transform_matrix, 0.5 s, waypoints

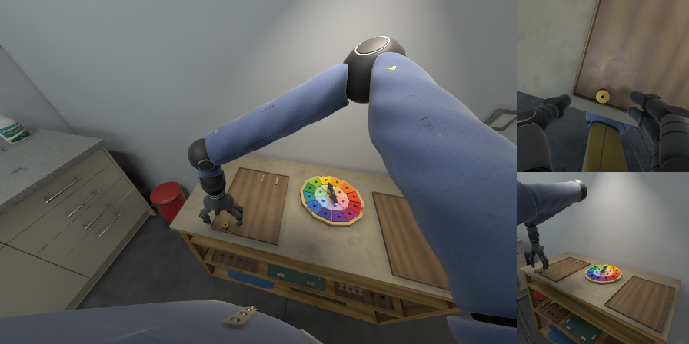R 429 294 60, 0 0 -100, 37 -93 0, 99, tips 0 -66 177, 15 55 178, -15 56 178. Base. Camera 133 29 713, 67 25 -70, 35 -94 0
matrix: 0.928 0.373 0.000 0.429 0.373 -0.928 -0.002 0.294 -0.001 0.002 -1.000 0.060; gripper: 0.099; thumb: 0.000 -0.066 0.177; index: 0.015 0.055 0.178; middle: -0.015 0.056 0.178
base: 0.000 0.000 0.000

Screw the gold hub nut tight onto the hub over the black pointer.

matrix: 0.925 0.379 -0.002 0.429 0.379 -0.925 -0.001 0.294 -0.002 0.001 -1.000 0.048; gripper: 0.062; thumb: 0.000 -0.049 0.177; index: 0.015 0.033 0.178; middle: -0.015 0.033 0.178
